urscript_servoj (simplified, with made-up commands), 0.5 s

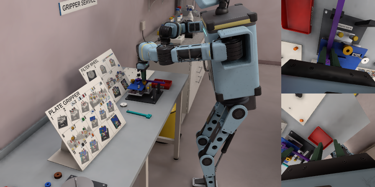R joints 75 61 -66 130 79 -97 112, 346 -267 171, 0 0 -100, -74 -68 0, 35. L joints 91 -10 -95 54 -96 83 51, 481 -99 94, -4 1 -100, 25 97 0, 13. Torso joints 497. Base. Camera 336 1596 828, 9 -89 -44, -100 -9 -1
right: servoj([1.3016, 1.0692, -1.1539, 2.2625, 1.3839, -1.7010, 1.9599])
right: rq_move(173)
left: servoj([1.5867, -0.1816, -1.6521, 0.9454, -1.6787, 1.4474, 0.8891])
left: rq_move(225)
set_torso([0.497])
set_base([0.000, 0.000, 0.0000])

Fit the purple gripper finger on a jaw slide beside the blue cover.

left: servoj([1.5869, -0.1803, -1.6523, 0.9480, -1.6788, 1.4470, 0.8902])
left: rq_move(202)
